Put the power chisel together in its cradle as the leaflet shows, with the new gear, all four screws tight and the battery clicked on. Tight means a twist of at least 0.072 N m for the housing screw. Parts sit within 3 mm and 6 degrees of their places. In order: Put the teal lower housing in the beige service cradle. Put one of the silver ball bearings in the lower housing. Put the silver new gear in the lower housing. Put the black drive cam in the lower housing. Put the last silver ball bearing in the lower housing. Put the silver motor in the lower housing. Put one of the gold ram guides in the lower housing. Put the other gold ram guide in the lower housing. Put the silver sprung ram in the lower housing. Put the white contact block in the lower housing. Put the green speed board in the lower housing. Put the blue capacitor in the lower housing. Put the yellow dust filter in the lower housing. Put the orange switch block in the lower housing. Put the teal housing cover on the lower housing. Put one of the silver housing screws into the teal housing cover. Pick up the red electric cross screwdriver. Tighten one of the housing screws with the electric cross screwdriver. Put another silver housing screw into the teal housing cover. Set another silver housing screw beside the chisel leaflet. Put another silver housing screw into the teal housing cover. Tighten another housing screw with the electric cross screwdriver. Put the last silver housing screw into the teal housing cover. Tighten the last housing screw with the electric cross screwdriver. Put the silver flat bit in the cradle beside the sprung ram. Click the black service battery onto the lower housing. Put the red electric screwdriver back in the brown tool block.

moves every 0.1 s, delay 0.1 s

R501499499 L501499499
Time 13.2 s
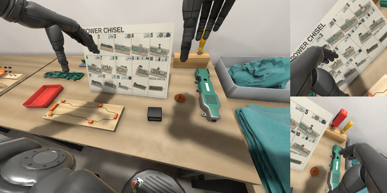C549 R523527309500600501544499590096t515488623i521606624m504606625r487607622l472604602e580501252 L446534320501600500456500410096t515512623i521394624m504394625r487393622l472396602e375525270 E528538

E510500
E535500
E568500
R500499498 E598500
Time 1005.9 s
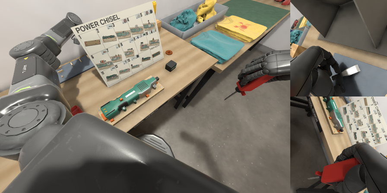C561 R592574303502598521404497526033t505521624i522567626m505572626r487561622l472561608e632554221 L427610400504599516400505494000t517465606i519445608m506456568r490458560l478459554e398557318 E526557

L486490483497494500500
L487491483497494499500
Rt508541486i497478492m499485496 L489492485497495499500
L492494489498496500500
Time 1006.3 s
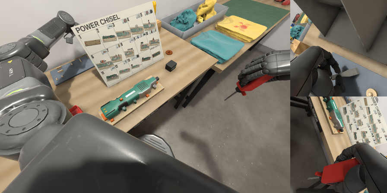C561 R592574303502598521404497526033t504521624i522566625m506572626r487561622l472561608e632554221 L421607393504599512401505485000t517465606i519446607m506456568r490458560l478459554e391555311 E526557

L496496493t501497499i500502499r500501501
hold
hold
hold
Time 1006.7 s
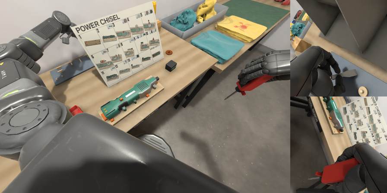C561 R592574303502598521404497526033t504521624i520567625m505572627r487561622l472561608e632554221 L420606391503599511402505483000t517465606i519446608m506456568r490459560l478459554e389554309 E526557

L495495492499496499500
L489492485499493499500
L485489479500489499500
L485488474500488499500
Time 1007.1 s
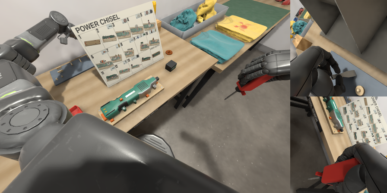C561 R592574303502598521403497526033t504521624i520567625m505572627r487561622l472561608e632554221 L416604386503599510404506474000t517465606i519446608m506456568r490459560l478459554e383552302 E526557

L485490471499488498500
L486493469499489499500e479490463
Rt509541486i500478493m500485495 L488497468499490499500
L489497467499491499500
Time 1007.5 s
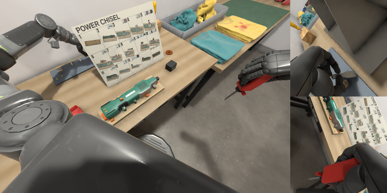C561 R592573303502598521404497526033t504521624i520567626m505572627r487561622l472561608e632554221 L410600374503599510409507459000t517465606i519446608m506456568r490459560l478459554e375546287 E526557

L488496466499491499500e487488462
L488498466499491500500
L491498465500492500500
L495499465500493500500
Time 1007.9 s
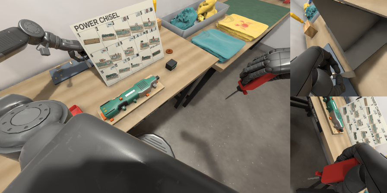C561 R592572303502598521404497526033t505520624i521567626m506572627r487561622l472561608e632554222 L406599362502600509415507448000t517464606i519446608m506456568r490459560l478459554e370540271 E526557

L501500466499494500500
L506501467499495500500
L509501468500496500500t500497499i500503499r500499499
L511501468500496500500t500498499m500500499
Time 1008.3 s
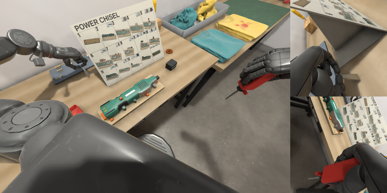C561 R592572303502598521404497526033t505520624i521567626m506572627r487560622l472561608e632554222 L407600346501600510420507441000t518462605i519448607m506456568r490459560l478459554e370535257 E526557

L512501469500496500500t500500501i500500501m500501507r500501506l501502505
L513501468500496500500t500497501i500501501
L512501467500496500500
L511501466499496499500t500496500
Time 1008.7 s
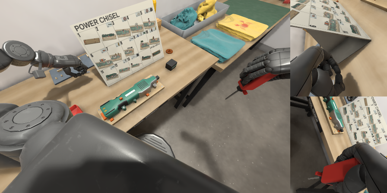C561 R592572303502598521404497526033t505520624i521567626m506572627r487560622l472561608e632554222 L412601334501600510423507437000t518461606i519448608m506457574r490460565l479461559e371529245 E526557

L508500473499497499500t500499499i500502499m500499500
L506499483500498500500t501497498i501505498m500500498r500500498l500499498
L503499493t501496497i501506497m500500497r500500497l501500497
Li501505497m500500497r500500497l501500497
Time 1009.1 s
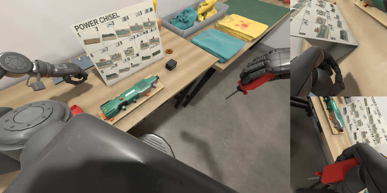C561 R592572303502598521403497526033t505520624i521567626m506572627r487560622l472561608e632554222 L415601325501600510426507434000t518460606i519449608m506457573r490460565l479461558e373526238 E526557

Lm500500497r500500497l501500497
Lt500495498m500500497r500500497
Rt510541486i499478492m499485495 L501499500m500500497r500500497l500500498
Lm500500497r500500497l500500498
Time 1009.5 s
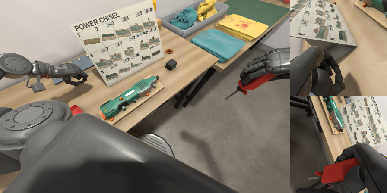C561 R592572303502598521403497526033t505520624i522567626m506572627r487560622l472561608e632554222 L415601325501600510426507434000t517460606i519449607m507457569r490460561l480461554e374526238 E526557

L498501505500499500500t501497498i501502498r500500499
L494503515499496499500t500504501i499494500m500500502r500500502l500500501
L490507526499494499500t500512501i498486500m500500505l500499504
L486511535499492499500t500514501i498484500m500500506r500499505l500500504
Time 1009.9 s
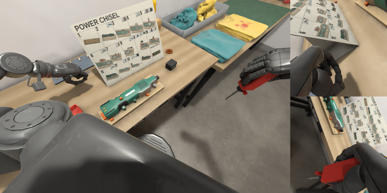C561 R592572303502598522404497526034t506520624i523567626m505572627r487560622l472561608e632554222 L413602328501600509428507431000t518461606i519446607m507457568r490460561l479461554e372527243 E526557

L484513538499490499500t500511500m499500505l500501503
L483512538498489498500r500499503l500501502
L486512538499488498500m500500501r500500502l500500502
L491514538499487498500
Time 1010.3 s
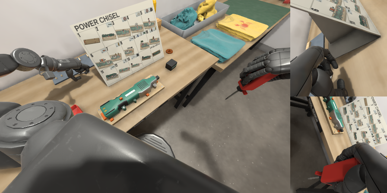C561 R592572303502598521404497526034t506520624i523567626m505572627r487560622l472561608e632554222 L406607344503600507439507421015t517474607i518432607m506457574r490459565l479461558e371530257 E526557

L495513532499488498500
L497510524499490499500
L498506514500494500500
Rt507541486r501496498
